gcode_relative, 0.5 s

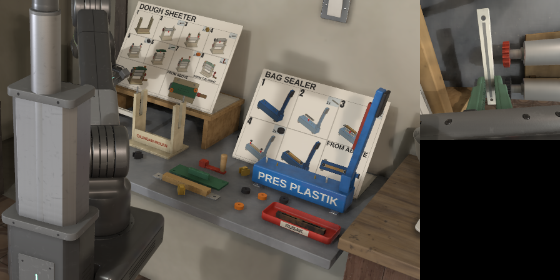R 713 287 80, 21 -6 -98, -94 25 -22, 13. Base. Camera -1113 -568 866, 88 24 -40, 30 -95 10

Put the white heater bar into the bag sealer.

G91 G1 X-5.3 Y1.2 Z5.3 A0.0 B0.0 C0.0 S0.0
